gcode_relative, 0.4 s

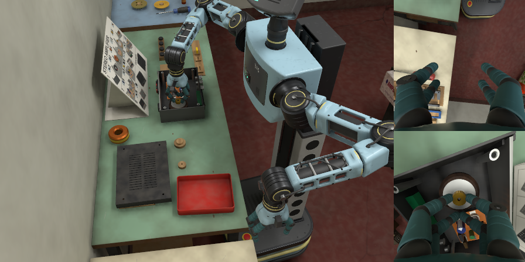R 338 -276 889, 0 0 -100, 89 -45 0, 19, tips 19 -18 130, 19 18 131, -19 6 128, -19 -6 127. L 247 481 1000, 0 0 -100, -100 2 0, 76, tips 19 46 131, 19 -46 131, -19 -46 131, -19 46 132. Base. Camera 561 986 2030, -16 -67 -73, -96 27 -4

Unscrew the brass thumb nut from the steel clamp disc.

T1 G91 G1 X14.5 Y2.9 Z-0.4 A0.2 B0.2 C46.8 S4.3
T1 M100 (thumb) -0.4 -2.6 1.5
T1 M100 (index) 0.0 3.3 1.3
T1 M100 (middle) 0.0 2.4 1.4
T1 M100 (ring) 0.0 -2.4 1.4
T2 G91 G1 X0.0 Y0.0 Z0.0 A0.0 B0.0 C0.0 S75.4
